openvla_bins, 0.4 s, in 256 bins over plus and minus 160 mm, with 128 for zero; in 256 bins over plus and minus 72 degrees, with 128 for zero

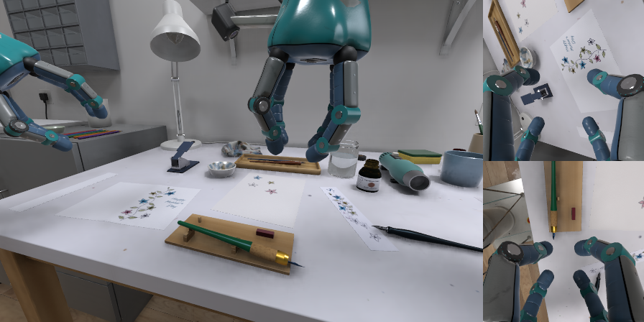R 58 -20 205, -7 93 36, 91 -9 41, 37, tips 0 -25 123, 25 0 123, 0 25 123, -25 0 123. L -238 -52 287, 48 60 64, 10 69 -72, 70, tips 0 42 123, 42 0 123, 0 -42 123, -41 0 123. Base. Head 6 17. Camera 940, 0 -96 -29

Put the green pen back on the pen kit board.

done
